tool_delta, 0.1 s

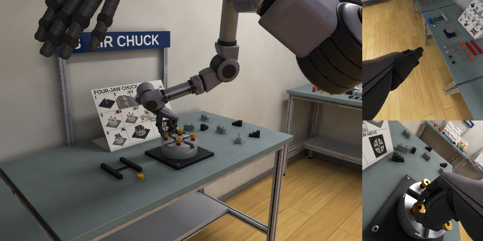R -63 457 1268, 0 100 0, 77 0 64, 18, tips 14 30 123, 22 65 125, 5 60 124, -12 43 56, -28 40 51. L -108 8 480, -6 87 50, 64 -35 69, 29, tips 55 -104 74, 30 -143 97, 5 -154 102, -20 -144 98, -44 -120 88. Base. Camera 1410, 0 30 95, 100 -1 0

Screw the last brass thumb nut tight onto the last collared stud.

R498500500500499500501t500499500i500501500m500501500r500499500l500499501 L500500500500500500499t500500500i500500501m500500500r500500500l500498497
